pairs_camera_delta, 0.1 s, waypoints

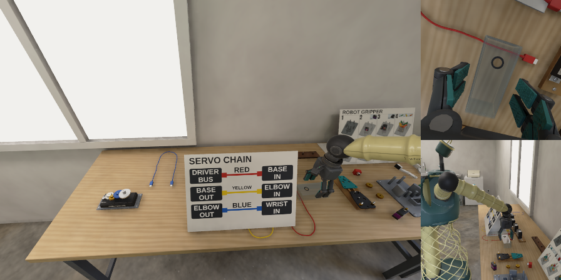R 468 205 748, -1 79 61, -11 -61 78, 80. Base. Head -6 37. Camera 1492, 0 -80 -60

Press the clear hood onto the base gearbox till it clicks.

position x=+1 y=+11 z=+9 rotation rx=+0.1 ry=+0.0 rz=+0.0 grip=+1 | base forward=+0 left=+0 turn_left=+0.0 | head pan=+0.1 tilt=+0.1
